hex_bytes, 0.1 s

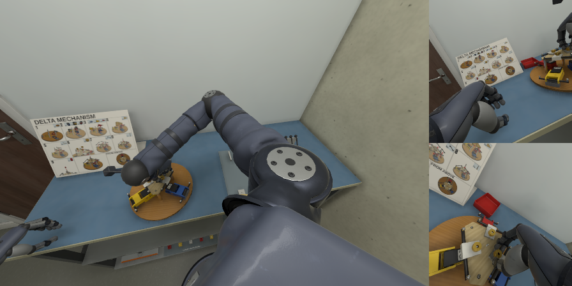R -224 533 321, 1 100 0, 3 0 100, 16, tips 15 30 124, 24 59 125, 7 62 126, -11 43 55, -22 42 51. L -544 560 120, 27 88 38, 19 34 -92, 20, tips 15 -30 124, 21 -64 126, 4 -64 125, -12 -65 122, -27 -67 110. Base. Head -55 46. Camera 660, 0 72 70, 100 0 0

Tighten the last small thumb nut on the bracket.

8008008007FD7F857EC93800800800800800800800800800800800800800800800800800800800800800CC3800800800800800800800800800800800800800800800800800800800800
